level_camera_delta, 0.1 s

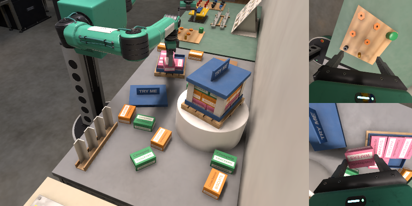R 82 644 1098, -1 100 0, -7 0 100, 84. L 235 637 1662, 0 100 1, 100 0 -4, 103. Base. Camera 778, 0 66 75, 100 0 0

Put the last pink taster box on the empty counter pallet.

R526497557500509499491 L500500500 B500500500
